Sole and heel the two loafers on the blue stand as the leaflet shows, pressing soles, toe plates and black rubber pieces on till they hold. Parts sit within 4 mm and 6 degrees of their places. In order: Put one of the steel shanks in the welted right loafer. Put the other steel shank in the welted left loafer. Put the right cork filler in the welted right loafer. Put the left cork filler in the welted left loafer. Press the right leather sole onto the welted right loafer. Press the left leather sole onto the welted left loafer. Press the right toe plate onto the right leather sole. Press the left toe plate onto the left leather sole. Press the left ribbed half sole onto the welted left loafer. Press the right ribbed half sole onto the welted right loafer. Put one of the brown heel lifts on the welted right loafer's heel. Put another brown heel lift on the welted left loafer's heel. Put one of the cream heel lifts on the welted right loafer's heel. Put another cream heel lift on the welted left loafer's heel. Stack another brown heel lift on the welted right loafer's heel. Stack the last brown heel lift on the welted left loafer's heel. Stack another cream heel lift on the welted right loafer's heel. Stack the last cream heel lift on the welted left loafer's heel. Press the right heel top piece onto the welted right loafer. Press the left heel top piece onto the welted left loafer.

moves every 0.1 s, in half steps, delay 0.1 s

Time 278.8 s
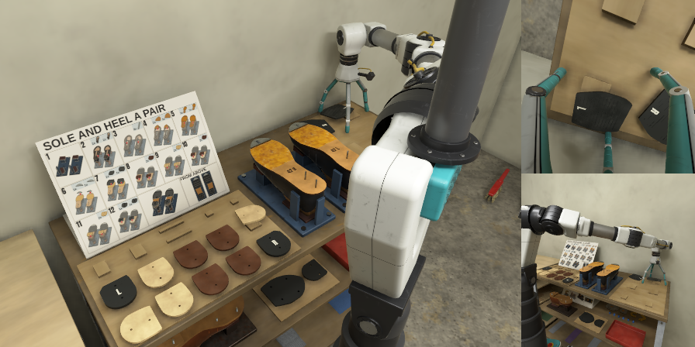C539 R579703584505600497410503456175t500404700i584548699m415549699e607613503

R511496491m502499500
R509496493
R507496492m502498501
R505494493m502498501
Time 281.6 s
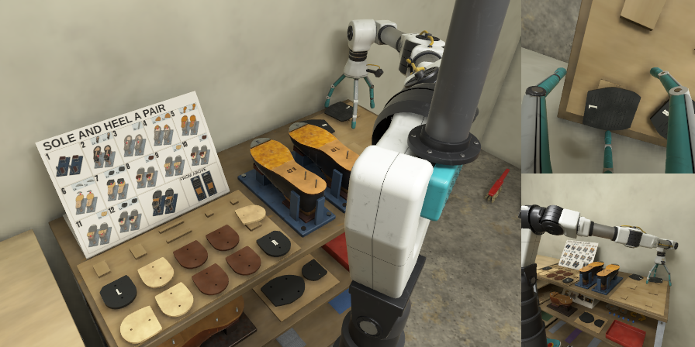C539 R586702590501600498410500456175t500404700i584548699m417548699e604613503

R513496495
R518494491
R520496487
R522496486
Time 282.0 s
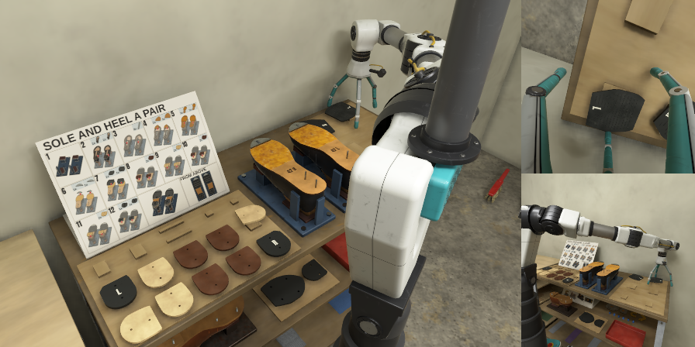C539 R588702590501600499410501456175t500404700i584548699m416548699e607612503

R523496484
R522496486
R520496487
R519494488
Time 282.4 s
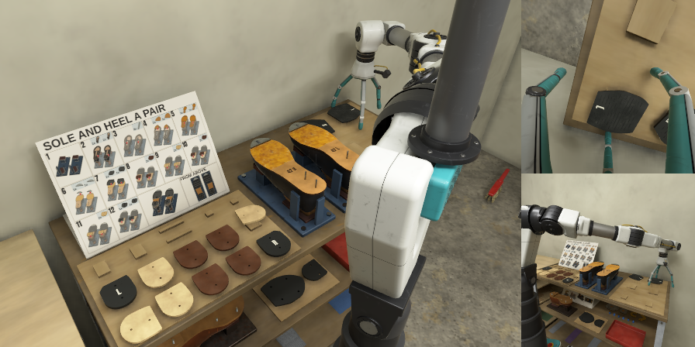C539 R592702588502600499410501456175t500404700i584548699m416548699e611611502

R516496488
R511494489
R504488492
R498474494
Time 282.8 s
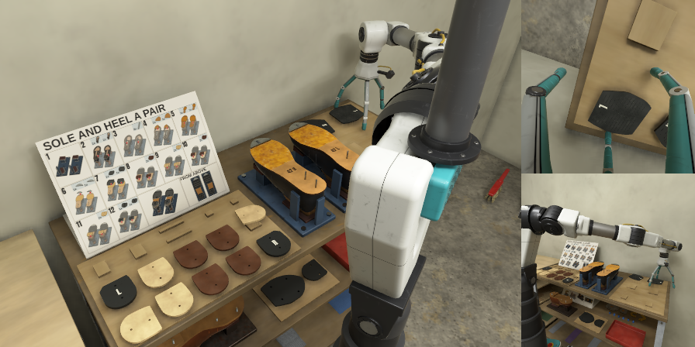C539 R594701587502600499410501456175t500404700i584548699m416548699e613610501

R495460497
R496458495
R499470496
hold
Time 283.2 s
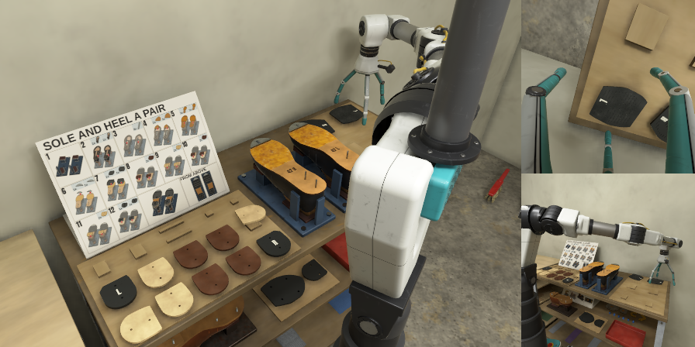C539 R593696588501600499410501456175t500404700i584548699m416548699e614608501

hold
hold
hold
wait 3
R495490494500478500500t500505500i494497500m506497500
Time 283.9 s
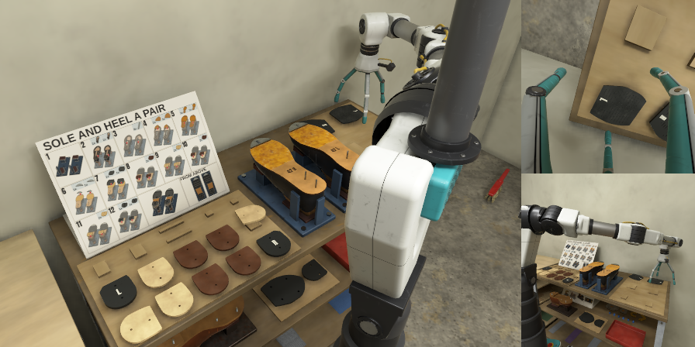C539 R593696588501600499410501456175t500404700i584548699m416548699e614608501

R492486493500454500500t500511500i490494500m511494500
R488482494500438500500t500512500i489494500m511494500
R489482493501432502500t500511500i490494500m511494500
R489484493501432502500t500511500i490494500m510494500
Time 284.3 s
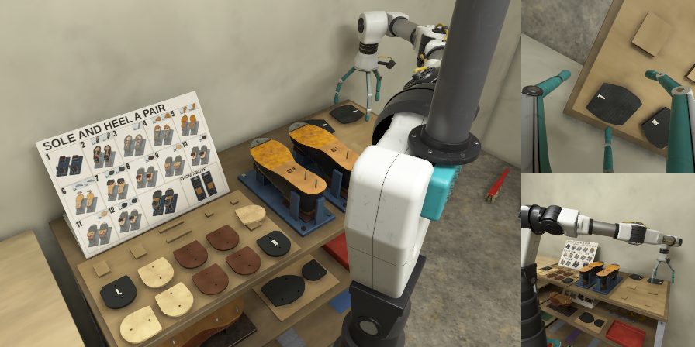C539 R592694588502600499425501434154t500416700i572541700m428542699e614607501

R492484493501432502500t500502500i497498501m503498501
R492486493498432501500t500507501i491495502m509495502
R492486493498432501500t500503500i497499500m502499500
R491488495500432500500t500502500i497499500m503498500
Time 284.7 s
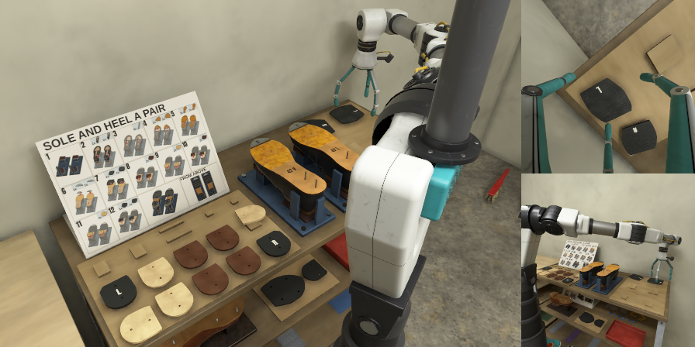C539 R590692588501600500453500412138t500423700i565537701m436537700e615606501

R492486493501432502500t500506500i493496500m508495500
R492486493501432502500t500499500i501500500m499500500
R492486493501432502500t500504500i496497500m504498500
R491488495500432500500t500498499i505503499m494503499
